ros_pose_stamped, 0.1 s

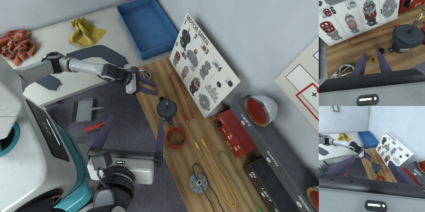R 358 -147 398, 57 64 -51, 75 -66 1, 128. L 571 86 47, 60 -36 -71, -51 -86 0, 40. Camera 315 -327 865, 24 35 -90, 80 -60 -2
right_pose: {position: {x: 0.3577, y: -0.1469, z: 0.3982}, orientation: {x: -0.789, y: -0.361, z: -0.455, w: 0.200}}
right_gripper: {position: 0.1280}
left_pose: {position: {x: 0.5714, y: 0.0863, z: 0.0466}, orientation: {x: 0.892, y: -0.245, z: 0.366, w: 0.099}}
left_gripper: {position: 0.0400}

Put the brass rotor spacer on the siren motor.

left_pose: {position: {x: 0.5714, y: 0.0864, z: 0.0286}, orientation: {x: 0.891, y: -0.249, z: 0.365, w: 0.101}}
